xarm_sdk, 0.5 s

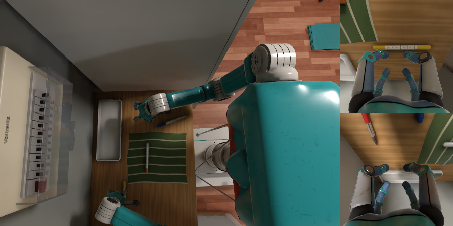R 458 -220 100, 42 -2 -91, 67 68 30, 46, tips 0 -30 124, 30 0 123, 0 30 123, -30 0 123. L 569 150 70, 4 -1 -100, -68 73 -4, 46, tips 0 30 123, 30 0 123, 0 -30 123, -30 0 123. Base. Camera 337 -31 1111, -1 -18 -98, -100 5 0
right.set_servo_cartesian([457.8, -219.9, 100.3, 161.6, 17.4, 129.8])
right.set_gripper_position(310)
right.move_thumb(0.0, -29.7, 123.5)
right.move_index(29.6, 0.0, 122.7)
right.move_middle(0.0, 29.7, 122.8)
right.move_ring(-29.7, 0.0, 122.8)
left.set_servo_cartesian([569.3, 149.9, 69.9, -178.0, 1.6, -137.1])
left.set_gripper_position(312)
left.move_thumb(0.0, 29.8, 123.1)
left.move_index(29.6, 0.0, 123.1)
left.move_middle(0.0, -29.9, 123.0)
left.move_ring(-29.8, 0.0, 123.0)
base.move(0.0, 0.0, 0.0)

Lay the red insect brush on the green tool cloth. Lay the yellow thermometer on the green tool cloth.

right.set_servo_cartesian([457.4, -220.0, 100.5, 161.6, 17.3, 129.8])
right.set_gripper_position(309)
right.move_index(30.0, 0.0, 122.8)
right.move_middle(0.0, 30.0, 122.8)
right.move_ring(-30.0, 0.0, 122.8)
left.set_servo_cartesian([580.4, 166.8, 70.9, -179.9, 0.1, -136.7])
left.move_thumb(0.0, 29.3, 123.1)
left.move_index(29.5, 0.0, 123.0)
left.move_middle(0.0, -29.3, 122.9)
left.move_ring(-29.2, 0.0, 122.9)
base.move(0.1, 0.0, 0.0)
